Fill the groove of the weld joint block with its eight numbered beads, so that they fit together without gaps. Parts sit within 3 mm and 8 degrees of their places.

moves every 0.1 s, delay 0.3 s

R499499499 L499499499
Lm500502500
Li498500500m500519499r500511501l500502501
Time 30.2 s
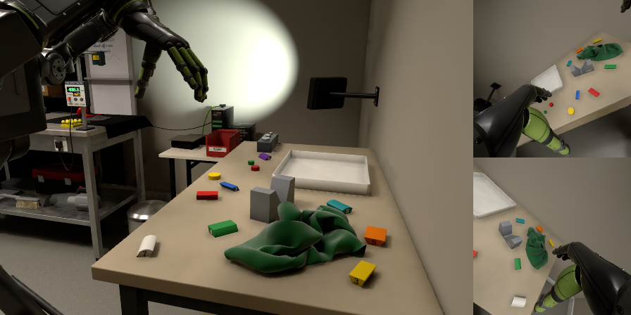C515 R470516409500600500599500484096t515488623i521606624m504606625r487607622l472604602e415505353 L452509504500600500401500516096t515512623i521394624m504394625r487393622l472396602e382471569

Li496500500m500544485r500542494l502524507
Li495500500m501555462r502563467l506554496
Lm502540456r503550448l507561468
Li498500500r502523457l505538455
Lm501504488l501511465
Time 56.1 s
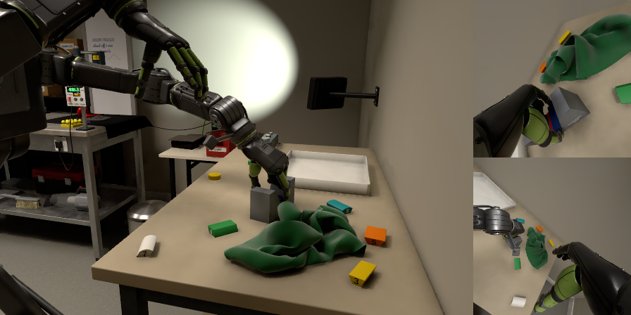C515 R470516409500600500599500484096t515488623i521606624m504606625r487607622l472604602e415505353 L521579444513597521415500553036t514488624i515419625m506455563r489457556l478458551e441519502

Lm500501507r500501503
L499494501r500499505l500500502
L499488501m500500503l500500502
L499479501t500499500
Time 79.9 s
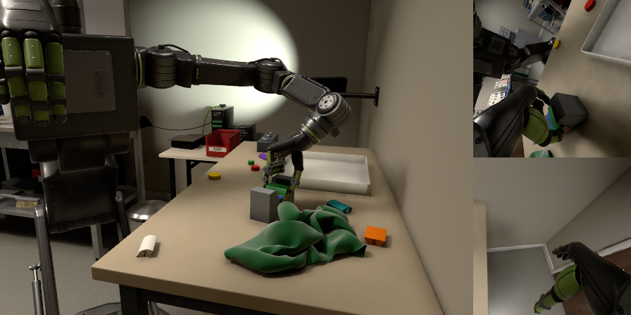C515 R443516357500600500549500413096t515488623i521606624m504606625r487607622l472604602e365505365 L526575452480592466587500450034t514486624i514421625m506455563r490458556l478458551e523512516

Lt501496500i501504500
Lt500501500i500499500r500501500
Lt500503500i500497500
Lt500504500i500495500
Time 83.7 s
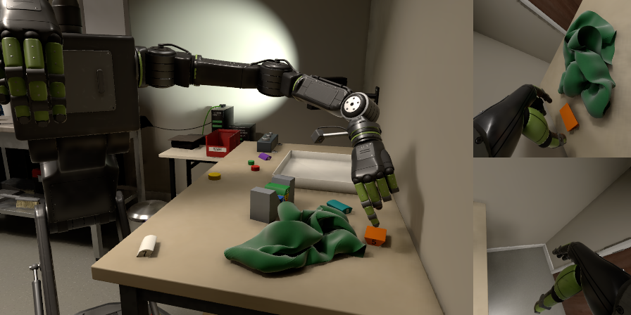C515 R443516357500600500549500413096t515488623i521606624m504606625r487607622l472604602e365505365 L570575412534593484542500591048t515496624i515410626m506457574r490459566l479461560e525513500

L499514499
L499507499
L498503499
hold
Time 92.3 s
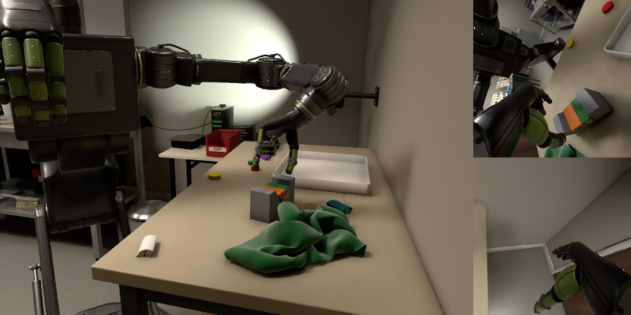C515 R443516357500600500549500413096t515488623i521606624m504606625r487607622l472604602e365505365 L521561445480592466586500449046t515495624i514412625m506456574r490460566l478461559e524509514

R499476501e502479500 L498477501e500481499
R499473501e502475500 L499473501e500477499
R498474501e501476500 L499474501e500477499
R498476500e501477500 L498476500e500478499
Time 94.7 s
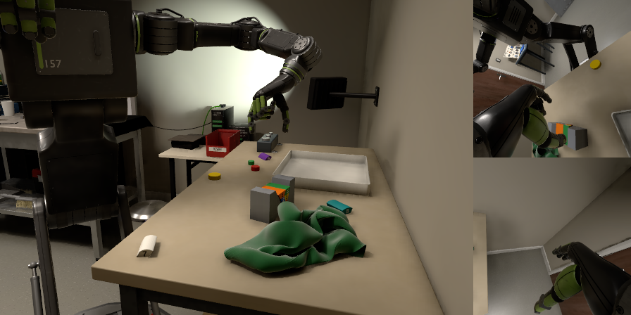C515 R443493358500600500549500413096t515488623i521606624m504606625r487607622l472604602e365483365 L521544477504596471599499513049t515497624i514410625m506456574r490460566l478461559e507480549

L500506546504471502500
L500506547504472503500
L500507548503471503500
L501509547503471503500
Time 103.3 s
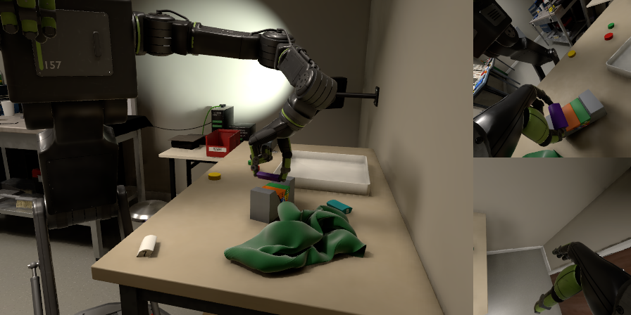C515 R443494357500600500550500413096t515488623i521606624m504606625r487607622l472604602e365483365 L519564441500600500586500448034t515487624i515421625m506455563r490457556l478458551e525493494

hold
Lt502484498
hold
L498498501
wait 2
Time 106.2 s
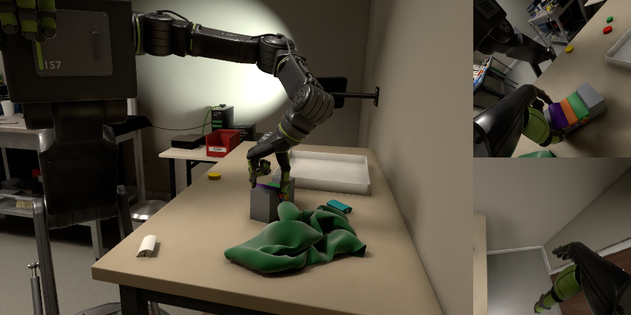C515 R443494357500600500549500413096t515488623i521606624m504606625r487607622l472604602e365483365 L518571440501600500585500447037t517489624i515418626m506455563r490457556l478458551e524497491

L499497501t500502500i500498500m500500506r500501504l501501503
L499490501500501500500t500502500m500499504r500500503
L495482499500503500500r500500502l500500502
L481478489500508500500r500500502l500501502
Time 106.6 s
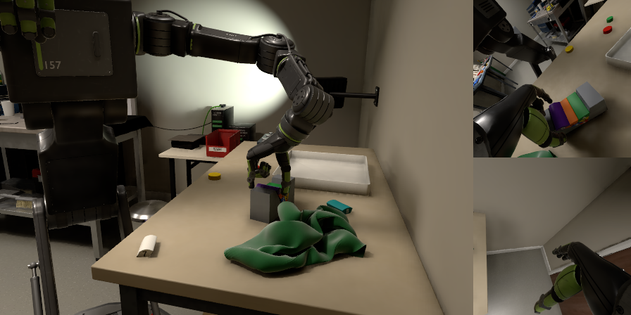C515 R443494357500600500549500413096t515488623i521606624m504606625r487607622l472604602e365483365 L518571440501600500585500447046t515495624i515412626m506457571r490459562l478460556e524497491

L466479479500514500500m500500501r500500502l500500502e498494475
L457487473500518500500r500500502l500500502
L453494471500519500500
L453499471500519500500r500501501
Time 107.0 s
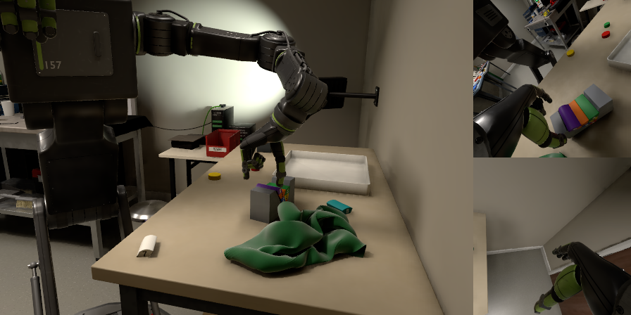C515 R443493357500600500549500413096t515488623i521606624m504606625r487607622l472604602e365483365 L513564436500600500580500440049t516497625i515410626m506456574r490459564l478461558e525495490

L453500471500520500500e483505452
L452500471500520500500e478503450
L452498470500519501500e473504450
L453497469500519501500e469504451
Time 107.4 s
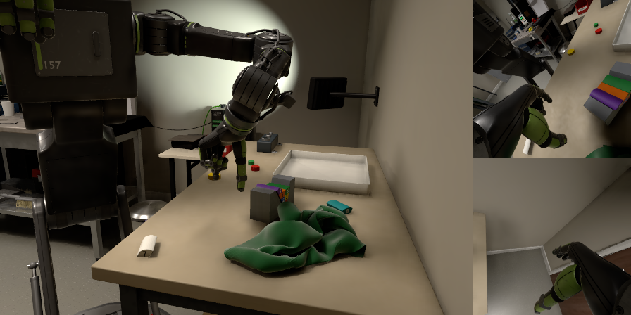C515 R443494357500600500549500413096t515488623i521606624m504606625r487607622l472604602e365483365 L493562424501600500559500419049t515497625i515410626m506456574r490460566l478461560e521496473

L455499470500519500500e465504453
L456506472499518500500e461506457
L460514475499517500500e460509463
L473522483499512500500
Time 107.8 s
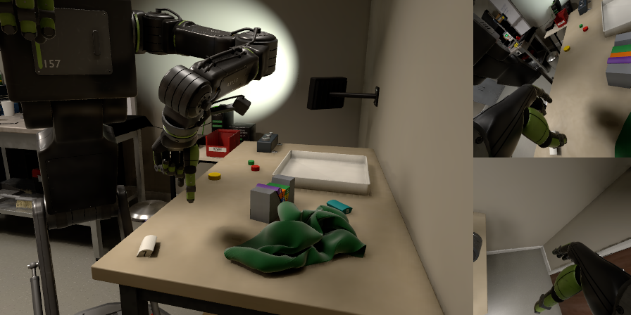C515 R443494357500600500549500413096t515488623i521606624m504606625r487607622l472604602e365483365 L472562410500600501532501405049t515497625i515410626m506456574r490460566l478461560e510497452

L486525491500507500500
L495518498
L499511501
L501504502
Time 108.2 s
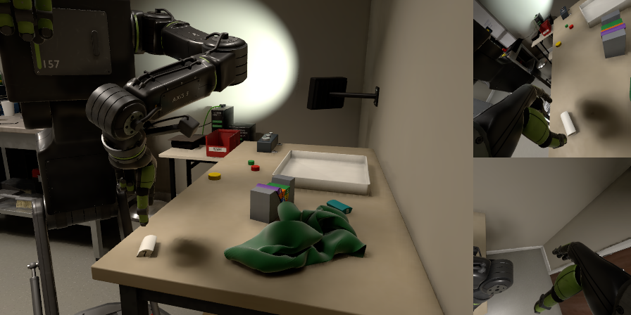C515 R442494357500600500549500413096t515488623i521606624m504606625r487607622l472604602e365483365 L458570400500600501511501401049t515497625i515410626m506456574r490460566l478461560e494501436

hold
hold
hold
hold
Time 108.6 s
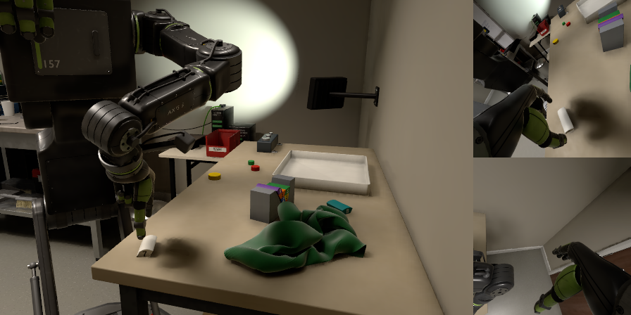C515 R443494357500600500549500413096t515488623i521606624m504606625r487607622l472604602e365483365 L457574400500600501510501400049t515497625i515410626m506456574r490460566l478461560e491504435

hold
hold
L501499502
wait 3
L499503501
L499507501
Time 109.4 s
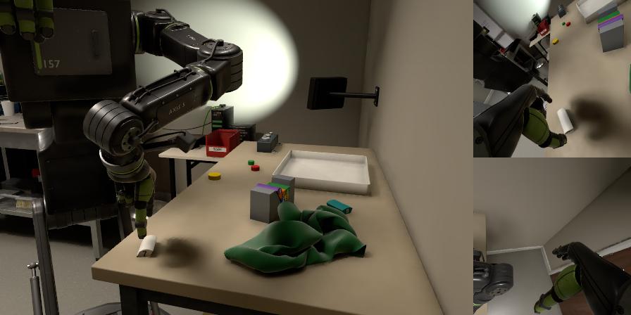C515 R442494357500600500549500413096t515488623i521606624m504606625r487607622l472604602e365483365 L457574400500600501510500401049t515497625i515410626m506456574r490460566l478461560e491504435

L500514502
L501519502
L501519502
L501515502
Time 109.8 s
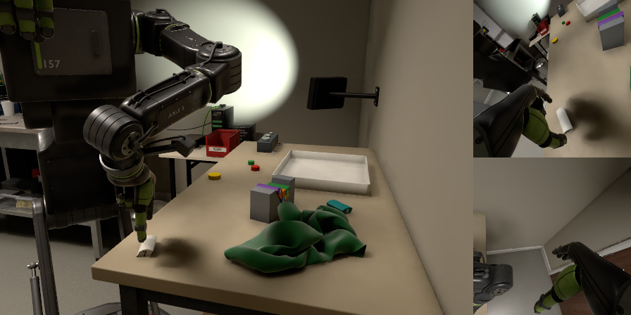C515 R442494357500600500549500413096t515488623i521606624m504606625r487607622l472604602e365483365 L457576400500600501510501401049t515497625i515410626m506456574r490460566l478461560e491505435

L501509502
L500504502
hold
L500500501
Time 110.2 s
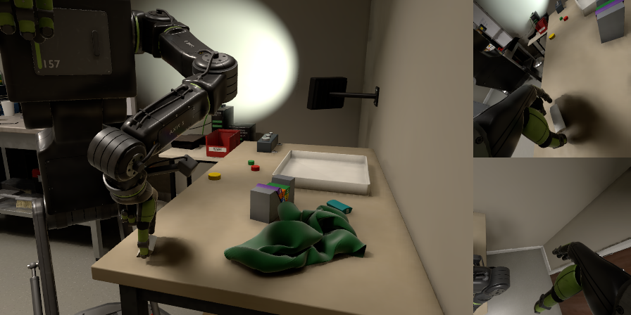C515 R442494357500600500549500413096t515488623i521606624m504606625r487607622l472604602e365483365 L458584401500600501510501401049t515497625i515410626m506456574r490460566l478461560e488510436

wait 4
L500499501t500495500i500505500
Lt500489500i500511500
Lt500489500i500511500
Lt500490500i500510500
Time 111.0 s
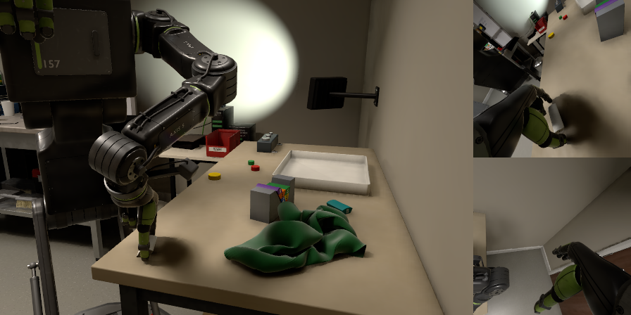C515 R442494357500600500549500413096t515488623i521606624m504606625r487607622l472604602e365483365 L458585401500600501510501401049t515497625i515410626m506456574r490460566l478461560e488510436

Lt500498500i500503500
Lt500493499i501508499m500500497r500499498l501500498
Lt500487498i501513498r500500497
Lm500500497l501500497
L499498501t501484498i501515498m500500497r500500497
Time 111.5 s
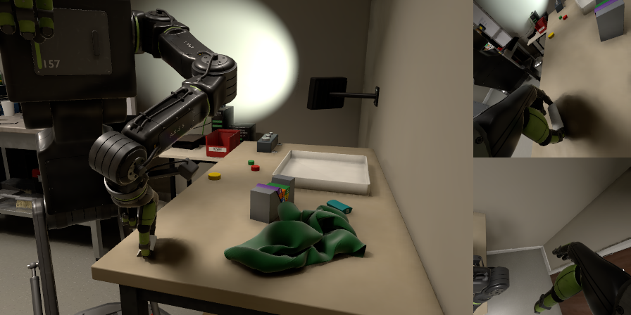C515 R442494357500600500549500413096t515488623i521606624m504606625r487607622l472604602e365483365 L458585401500600501510501401035t515488625i515420626m506456574r490460566l478461560e488510436

L499491500m500500497r500500497l501500497e501493498
L499481500m500500497r500500497e505488498
L501464502499496500500m500500497r500500497l500500498e513482502
L503452505500491500500m500500497r500499497l500500498e520478508
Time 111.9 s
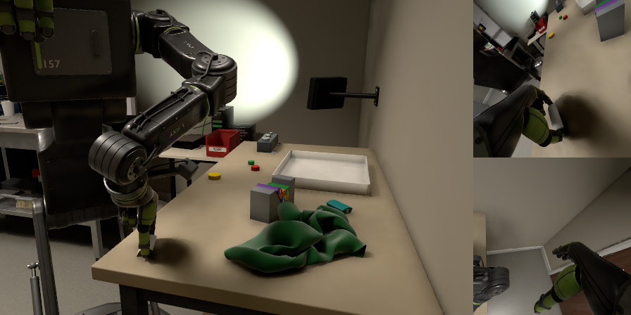C515 R442494357500600500549500413096t515488623i521606624m504606625r487607622l472604602e365483365 L458585401500600501510501401033t515487624i515421625m506456570r490460562l479461556e488510436

L509454508500482500500e525480514
L513463512500473501500m500500497r500499498l500499498e529486522
L517472512500468501500e530490527
L518482512501468500500e528494529
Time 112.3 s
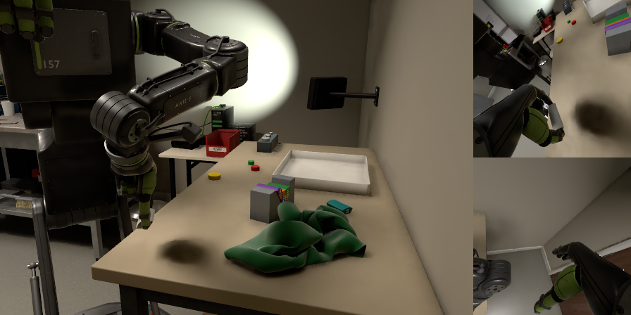C515 R442494357500600500549500413096t515488623i521606624m504606625r487607622l472604602e365483365 L458569401500600500520500402033t515487624i515421625m506456566r490460559l479461554e494503437

L518487512501468500500m500499499r500499498l500499499e526497532
L517489512500469500500e524498534
L517493513500469500500e523498537
L517497514500468501500r500498499l500499499e521500540
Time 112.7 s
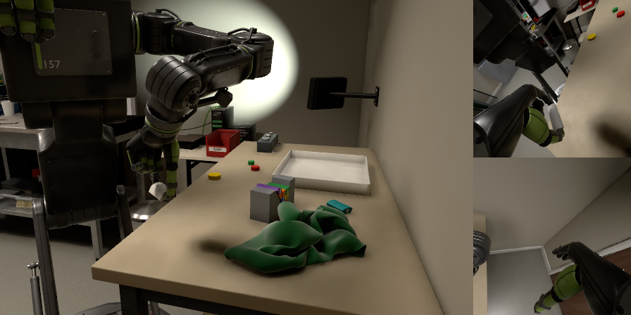C515 R443494357500600500549500413096t515488623i521606624m504606625r487607622l472604602e365483365 L466558406500600500562500422033t515487624i515421625m506456564r490459557l479460552e507498448

L517497513500468500500e518498541
L517498513500468500500e515498541
L517499513500468500500e513498542
L516497513500469500500e511496543
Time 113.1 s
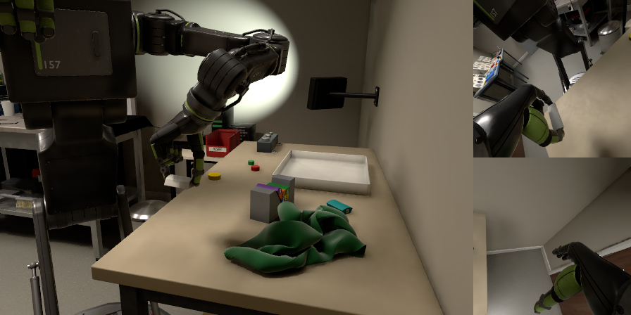C515 R443493357500600500549500413096t515488623i521606624m504606625r487607622l472604602e365483365 L474556412500600500592500460034t515487624i515421625m506455563r490457556l478458551e518497465

L516497514500469500500e508495543
L517498515499468500500e505494544
L517499514499468500500e502493543
L517501514500468500500e500493540
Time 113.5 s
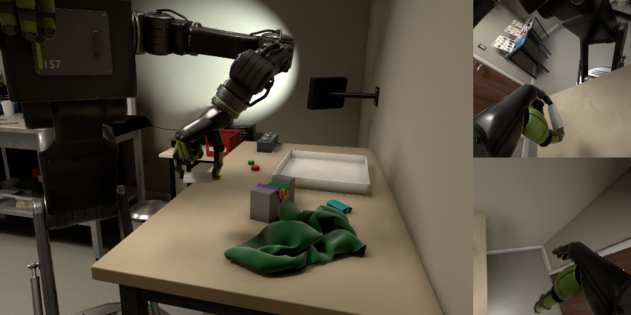C515 R443494357500600500549500413096t515488623i521606624m504606625r487607622l472604602e365483365 L482555417500600500600500507034t515487624i515421625m506455563r490457555l478458550e524495484

L516500513500469500500
L516499513500469500500
L516498512500469500500
L516499512500468500500
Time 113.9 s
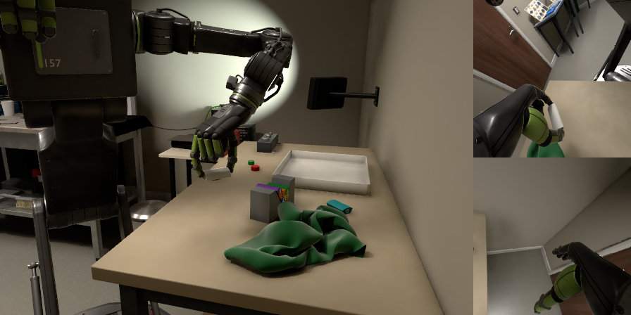C515 R443494357500600500549500413096t515488623i521606624m504606625r487607622l472604602e365482365 L490556423500600500584500554034t515487624i515421625m506455563r490457555l478458550e525492503

L516498512500468500500
L516498512500468500500
L516498512500468500500
L516498512500468500500
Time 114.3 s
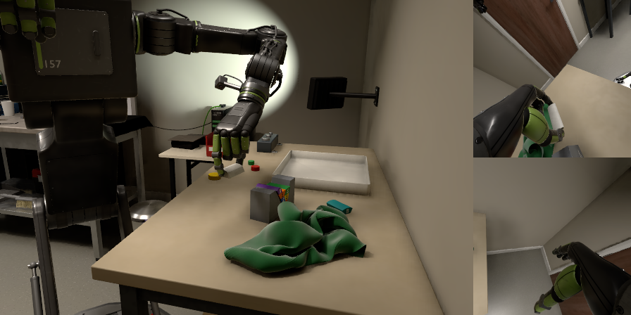C515 R443494357500600500549500413096t515488623i521606624m504606625r487607622l472604602e365483365 L497556428500600500550500587033t515487624i515421625m506455563r490457555l478458550e523489518

L517498512500468500500
L517499512500468499500
L517500512500468499500
L516500512500468500500
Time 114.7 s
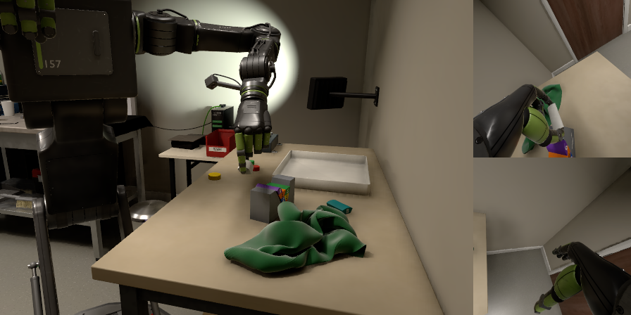C515 R443494357500600500549500413096t515488623i521606624m504606625r487607622l472604602e365483365 L505555434500600500504500600033t515487624i515421625m506455563r490457555l478458550e519486529

L516501513500468500500
L516503513500468500500
L516505513500467500500
L514506513500469500500
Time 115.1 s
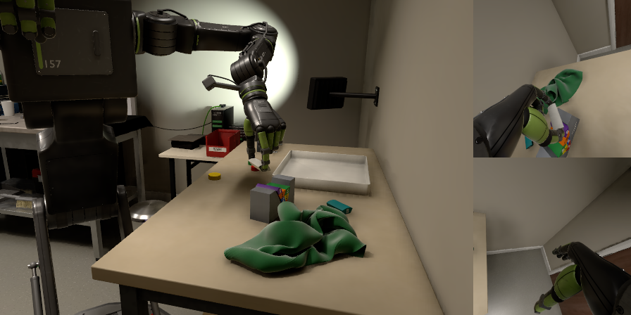C515 R443494357500600500549500413096t515488623i521606624m504606625r487607622l472604602e365483365 L513556439500600500457500590033t515487624i515421625m506455563r490457555l478458550e517485533

L511510510500476500500
L508513507501483499500
L503512504501492499500
L500508502500498500500
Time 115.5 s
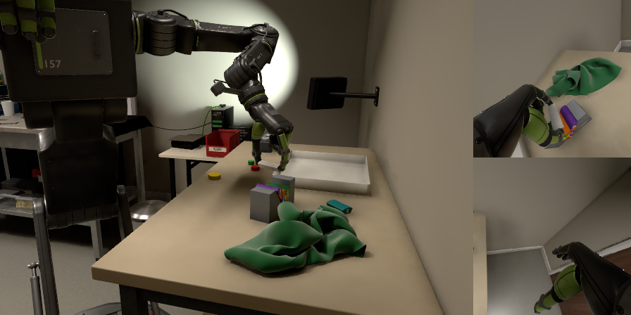C515 R443494357500600500549500413096t515488623i521606624m504606625r487607622l472604602e365483365 L520559444500600499421500561033t515487624i515421625m506455563r490457555l478458550e518486532

L499504501
hold
hold
hold
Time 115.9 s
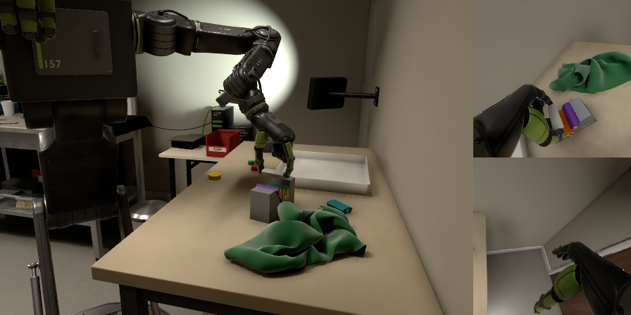C515 R443494357500600500549500413096t515488623i521606624m504606625r487607622l472604602e365483365 L522564446500600500415500552033t515487624i515421625m506455563r490457555l478458550e519488529

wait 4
L498498500
hold
L498498499
hold
hold
hold
L498510500501499499500
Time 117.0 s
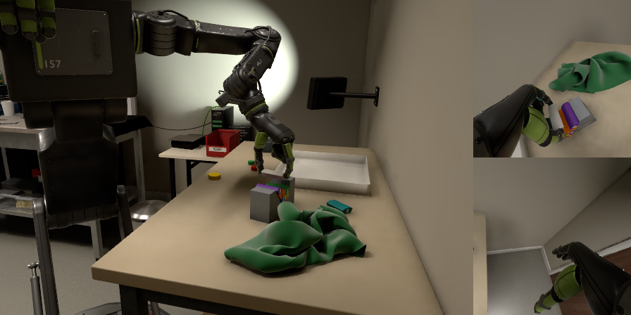C515 R443494357500600500549500413096t515488623i521606624m504606625r487607622l472604602e365483365 L522564445500600500415500553033t515487624i515421625m506455563r490457555l478458550e519488529

L497519498
L497516498501499499500e505505488
L498509500
L499504500500500500500
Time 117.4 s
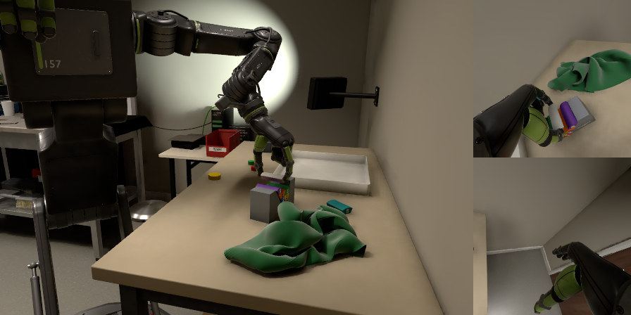C515 R443494357500600500549500413096t515488623i521606624m504606625r487607622l472604602e365483365 L521567445500600501414500552033t515487624i515421625m506455563r490457555l478458550e520489527

hold
L498500501
hold
L499500500
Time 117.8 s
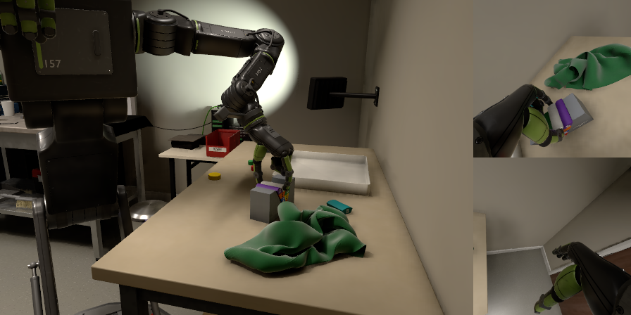C515 R443494357500600500549500413096t515488623i521606624m504606625r487607622l472604602e365483365 L521571445501600501414500551033t515487624i515421625m506455563r490457555l478458550e521490524

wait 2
Lt501492499i501508499
Lt500501500i500501500
Lt500502500i500498500
Lt500504500i500496500
Lt500507500i500491500m500501503r500501502l500501501
Lt500507500m500500506r500504504l501502505
Lt500503500m500500506r500501505l500501504
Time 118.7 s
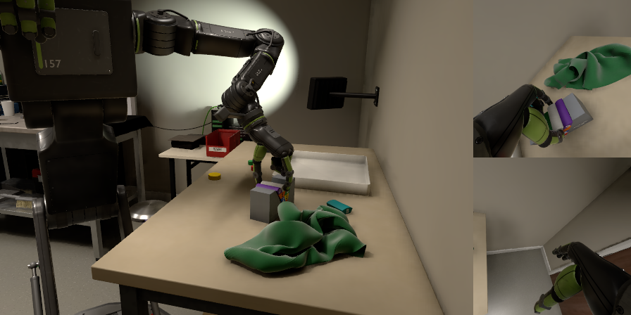C515 R443494357500600500549500413096t515488623i521606624m504606625r487607622l472604602e365483365 L521571445501600501414500551037t515489624i515420625m506455563r490457555l478458550e521490524

Li500499500m500500506r500501503l501502504
L499494501t500501500i500498500m500501505r499499504l500501504
L501486502m500501504r499500504l501501504
L510480502500504500500
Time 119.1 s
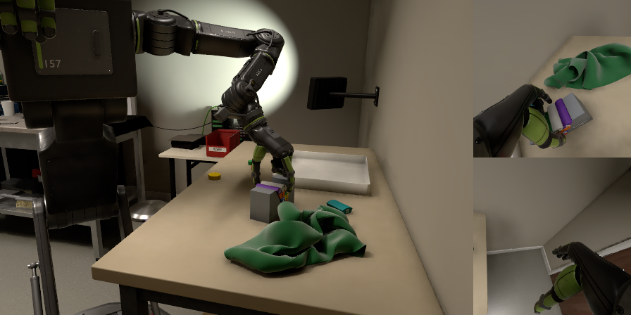C515 R443494357500600500549500413096t515488623i521606624m504606625r487607622l472604602e365483365 L521571445500600501414500551047t515495624i515411625m506456569r490459560l478460554e521490524

L525479502500510500500r500500502l500500502
L537482503500515500500l500500501
L543489504499517500500r500501501
L545495505499517500500
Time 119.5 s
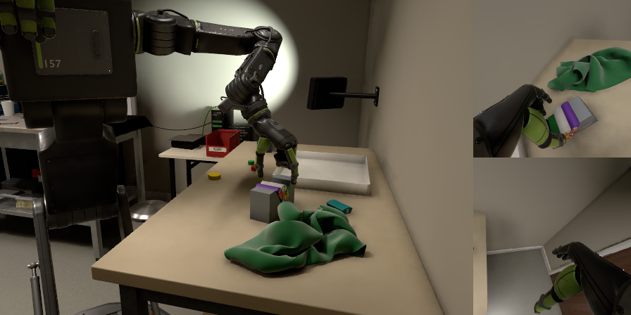C515 R443494357500600500549500413096t515488623i521606624m504606625r487607622l472604602e365483365 L525566445500600501417500555048t515496624i515410625m506457574r490459564l479461559e520488527

L545500504500517500500r500501501
L543506504500517500500
L540514504499516500500
L533519504499513499500m500500501
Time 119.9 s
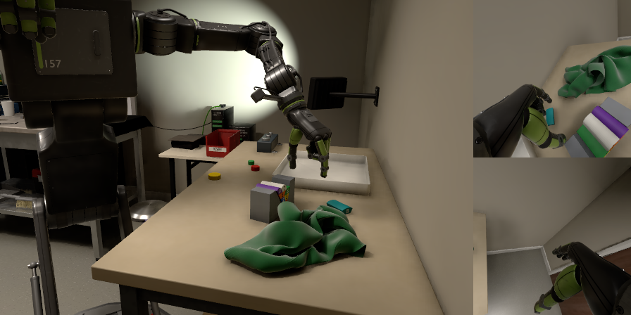C515 R443494357500600500549500413096t515488623i521606624m504606625r487607622l472604602e365483365 L544562447500600501433499574048t515496624i515410625m506457574r490460565l479461559e517484535

L520522503499508499500
L509519503500504499500
L502511502
L499505501
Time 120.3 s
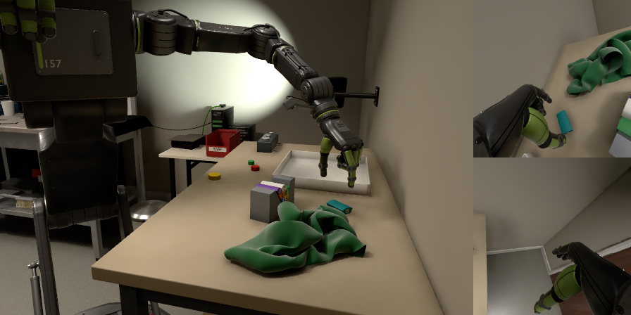C515 R443494357500600500549500413096t515488623i521606624m504606625r487607622l472604602e365483365 L561569448500600500450500587048t514496624i515410625m506457574r490460566l479461560e519486531

hold
hold
hold
hold
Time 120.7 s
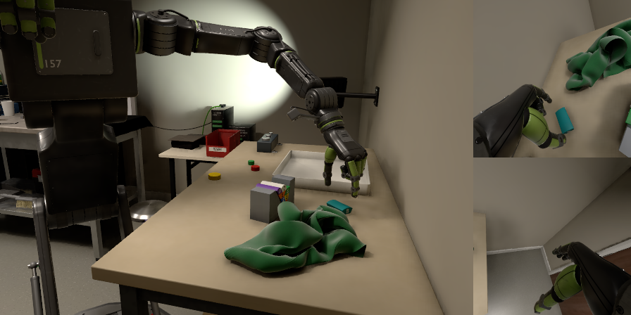C515 R443494357500600500549500413096t515488623i521606624m504606625r487607622l472604602e365483365 L562574448500600500452500588048t515496624i515410625m506457575r490460566l479461560e520488528

hold
L498502500
L499507499
L500514500
L500519500
L500517501
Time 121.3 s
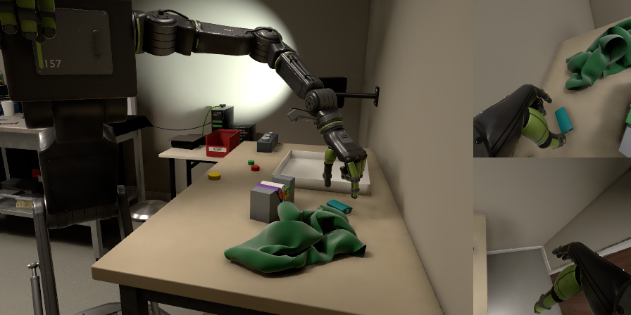C515 R443494357500600500549500413096t515488623i521606624m504606625r487607622l472604602e365483365 L562576448500600500452500588048t515496624i515410625m506457575r490460566l479461560e520488527

L498513500
L498508500
L498504500
hold
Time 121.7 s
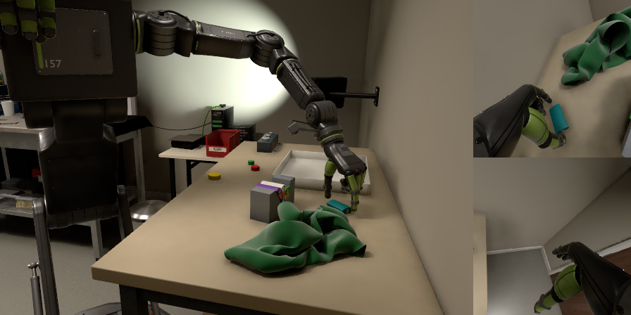C515 R443494357500600500549500413096t515488623i521606624m504606625r487607622l472604602e365483365 L563583448500600500452500588048t515496624i515410625m506457575r490460566l479461560e521491524

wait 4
Lt500487500i500512500
hold
Lt500488500i500511500
Lt501499500i501501500m500500499
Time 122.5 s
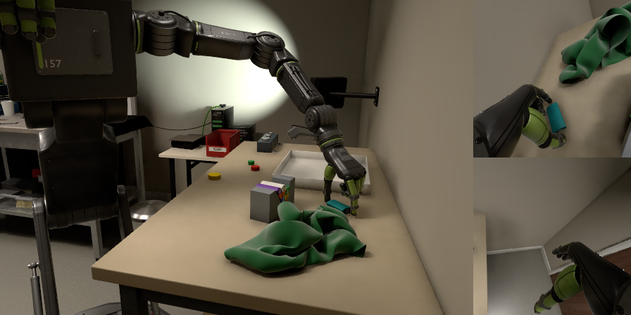C515 R443494357500600500549500413096t515488623i521606624m504606625r487607622l472604602e365483365 L563585448500600500452500588048t515496624i515410625m506457575r490460566l479461560e521492523

Lt501495500i501507500m500500498r500500498l500500498
Lt501489499i502512499m500500497r500500497l501500497
L499494501t500487498i501513498m500500497
L500484501t500484498i501515498m500500497r500500497l501499497
L499470501500502500500t501484498m500500497r500500497
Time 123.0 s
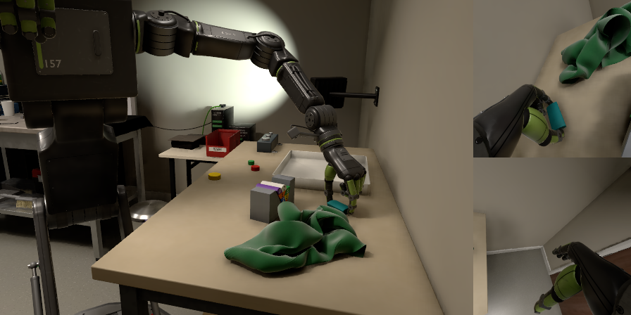C515 R443494357500600500549500413096t515488623i521606624m504606625r487607622l472604602e365483365 L563585448500600500452500588034t515487624i515419626m506457574r490460565l479461559e521492523

L496455502500507500500m500500497l500500498
L492451503500515500500m500500497r500499497l500500498
L487457503500524500500
L484468501500530501500m500500497r500499497l500499498
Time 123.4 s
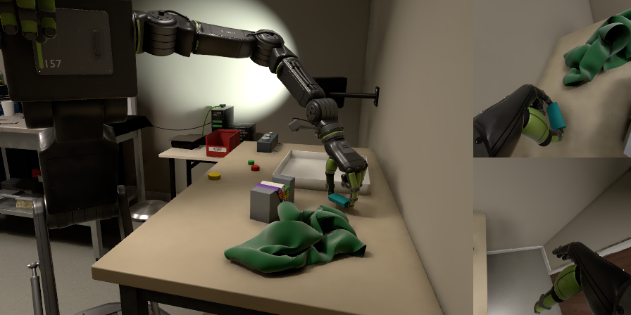C515 R443494357500600500549500413096t515488623i521606624m504606625r487607622l472604602e365483365 L563579449500600500453500588033t515486624i515420625m506457570r490460561l479460555e520490526

L482477500500532501500
L482484500499532500500m500500497r500499498l500499498
L482489500499532500500
L481492501500532501500
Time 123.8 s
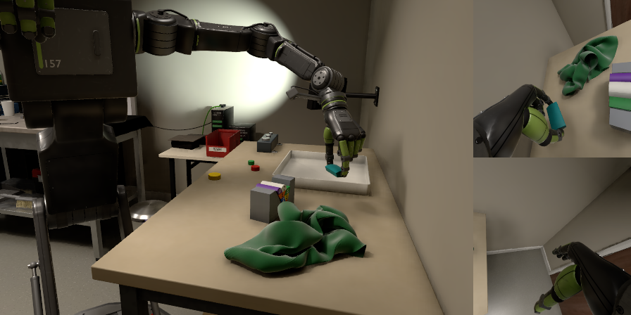C515 R443493357500600500549500413096t515488623i521606624m504606625r487607622l472604602e365483365 L559561450501600501483500599032t515486624i515420625m506457566r490459558l479460553e518485532

L481495501501532501500m500498499r500499499l500499499
L482497501500532500500e508504483
L482498501500532500500e507503481
L482498501500532500500e508504480
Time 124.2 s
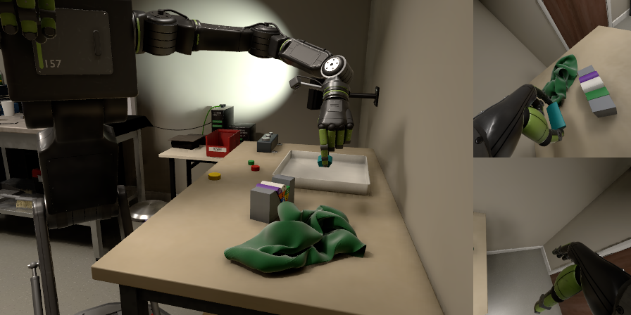C515 R443494357500600500549500413096t515488623i521606624m504606625r487607622l472604602e365483365 L551556450500600499531500595032t515486624i515420625m506457564r490458557l478459551e519486529

L482499502501532500500
L483498502501532500500
L483498501500532500500
L483499501500532500500
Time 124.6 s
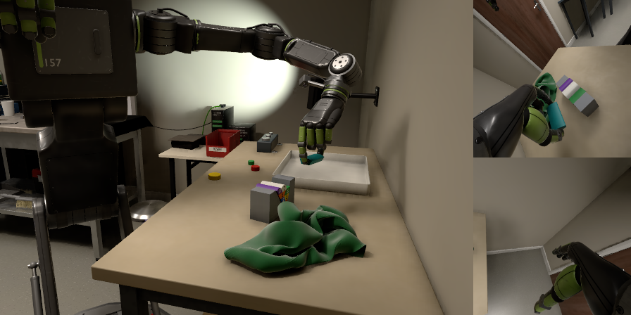C515 R443494357500600500549500413096t515488623i521606624m504606625r487607622l472604602e365483365 L544556450500600499572500569033t515486624i515420625m506455563r490458556l478458551e522487522

L483499501501532500500
L483500501501531500500
L483501501500531500500
L482503502500532500500e502501484
